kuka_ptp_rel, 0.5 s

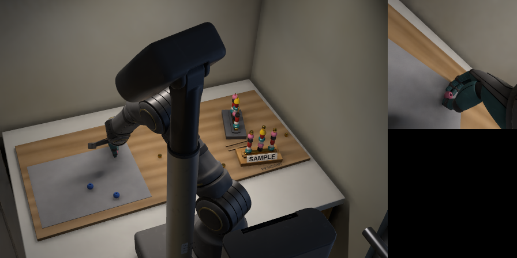R joints -31 39 -11 104 -65 16 97, 544 138 28, 0 0 -100, 98 -22 0, 14, tips 13 26 104, 20 52 105, 5 53 105. Torso joints 584. Base. Camera -589 386 1160, 68 -31 -67, -38 -92 5

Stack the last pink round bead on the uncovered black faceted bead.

PTP_REL {A1 4.07, A2 -6.42, A3 1.25, A4 3.80, A5 4.24, A6 3.58, A7 -3.93}
GRIP(0.0)
SET_thumb({thumb_x 0.4, thumb_y 4.8, thumb_z -0.9})
SET_index({index_x -0.5, index_y -3.0, index_z -1.1})
SET_middle({middle_x 0.0, middle_y -2.2, middle_z -0.9})
